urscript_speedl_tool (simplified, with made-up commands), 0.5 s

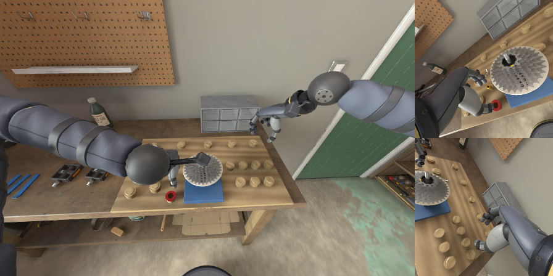R 195 318 381, 1 100 0, -62 1 79, 47, tips 15 15 124, 24 78 125, 7 78 125, -10 41 66, -21 39 59. L -107 394 266, -1 100 1, 14 1 -99, 54, tips 15 -13 124, 24 -81 125, 6 -81 126, -10 -40 66, -22 -39 60. Base. Camera 543, 0 66 75, 100 0 0

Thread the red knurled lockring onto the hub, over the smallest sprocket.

right: speedl(in_tool([0.000, 0.000, 0.000, 0.00, 0.00, 0.00]), a=5)
right: rq_move(130)
right: set_thumb([0.000, 0.000, 0.000])
right: set_index([0.000, 0.000, 0.000])
right: set_middle([0.000, 0.000, 0.000])
right: set_ring([0.000, 0.000, 0.000])
right: set_little([0.000, 0.000, 0.000])
left: speedl(in_tool([-0.057, 0.014, 0.143, 0.02, 0.02, -0.61]), a=5)
left: rq_move(110)
left: set_thumb([0.000, 0.000, 0.000])
left: set_index([0.000, 0.000, 0.000])
left: set_middle([0.000, 0.000, 0.000])
left: set_ring([0.000, 0.000, 0.000])
left: set_little([0.000, 0.000, 0.000])
set_base([0.000, 0.000, 0.000])
